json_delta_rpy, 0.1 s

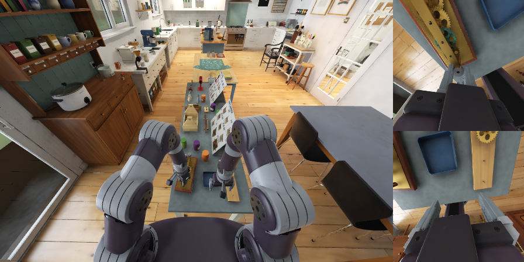R 325 -131 134, 0 0 -100, 0 -100 0, 94. L 378 83 102, 0 1 -100, -73 -68 0, 26. Base. Camera 24 0 865, 72 0 -70, 0 -100 0

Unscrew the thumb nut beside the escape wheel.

{"left": {"position": {"x": 0.6, "y": -0.1, "z": 0.1}, "grip": 0.25}}
